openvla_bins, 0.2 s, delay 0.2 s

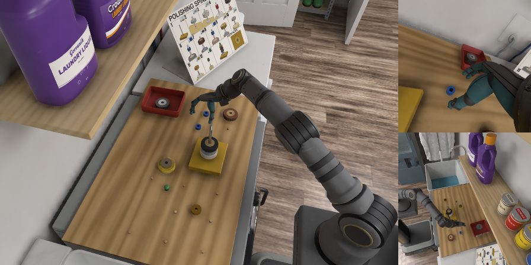R 9 -60 1147, -24 81 53, -80 -47 38, 67, tips 13 -1 105, 20 79 106, 5 79 105. Base. Camera 902, 3 -64 -76

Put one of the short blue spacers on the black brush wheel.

124 139 136 128 128 128 162 128 126 128 128 131 128 128 130 128 128 128 128
